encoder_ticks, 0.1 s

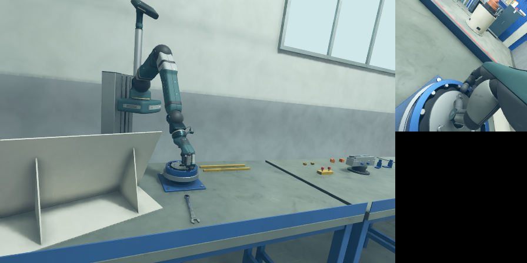R joints 46 58 95 -11 7, 504 -431 75, 6 4 -100, 63 -78 1, 9, tips 17 30 106, 18 64 108, 7 43 71. Torso joints 828. Base. Camera 679 -1280 404, -17 97 -18, 98 19 10
2570,2706,3130,1928,2124,9,17,30,106,18,64,108,7,43,71,828,0,0,2048

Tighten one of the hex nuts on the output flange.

2569,2707,3126,1937,2090,9,17,30,106,18,64,108,7,43,73,828,0,0,2048
